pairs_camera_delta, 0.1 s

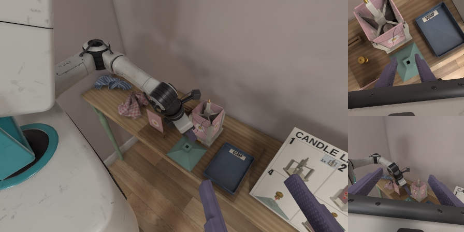R 109 99 248, -16 -67 72, 97 2 24, 128. L 61 67 714, 34 47 81, 47 66 -58, 49. Base. Camera 1519, -4 -68 -74

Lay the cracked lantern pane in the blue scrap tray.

R: position x=+0 y=+0 z=+0 | L: position x=+3 y=-12 z=-6 rotation rx=-0.7 ry=+3.3 rz=+7.9 grip=-8 | base forward=+0 left=+0 turn_left=+0.0
